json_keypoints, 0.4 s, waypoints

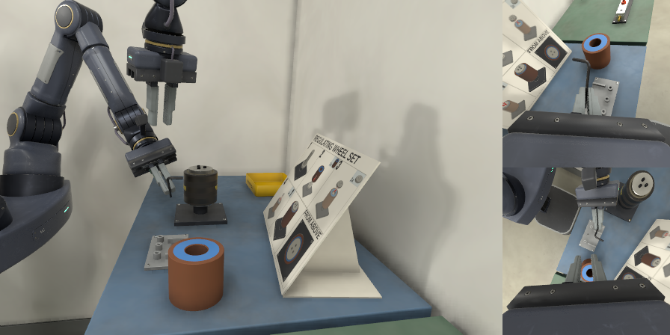R 461 -211 316, -9 23 -97, 88 48 3, 18. L 466 -107 147, 45 -64 -63, -90 -30 -33, 4. Base. Camera 520 -819 363, 19 96 -23, 98 -19 4
{"right": {"points": [472.2, -238.9, 432.2, 443.9, -220.0, 315.5, 477.7, -201.5, 316.7]}, "left": {"points": [412.3, -30.9, 222.1, 454.9, -111.1, 142.8, 476.5, -103.9, 150.8]}, "base": [0.0, 0.0, 0.000]}

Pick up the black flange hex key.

{"right": {"points": [478.6, -139.6, 452.0, 460.1, -147.2, 332.1, 480.1, -114.3, 333.1]}, "left": {"points": [415.5, 23.8, 229.6, 455.1, -83.6, 192.6, 473.4, -76.0, 195.4]}, "base": [-0.3, -0.7, 0.000]}
